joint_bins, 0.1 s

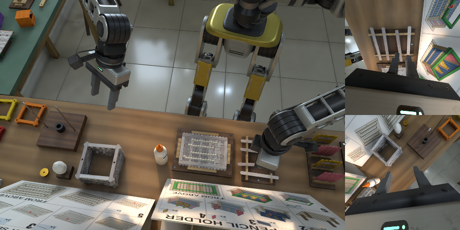R joints 114 55 -109 105 -101 82 -107, 510 -297 205, 38 -20 -90, -40 -92 4, 58. L joints 103 31 -118 87 -77 70 -42, 496 159 84, 0 0 -100, 100 -5 0, 18. Torso joints 379. Base. Camera 809 28 807, -45 -19 -87, -34 94 -3

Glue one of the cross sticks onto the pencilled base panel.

128 128 128 128 128 128 128 134 125 125 128 121 129 127 136 43 128 128 128 128
